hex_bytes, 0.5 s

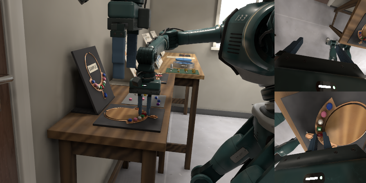R 39 320 887, 1 100 0, -99 1 17, 19. L -20 86 502, 0 100 0, 16 0 99, 110. Base. Camera 349, 1 26 96, 100 -4 0

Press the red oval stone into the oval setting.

7FA7F9802800800800EB9800800800800800800000800800800
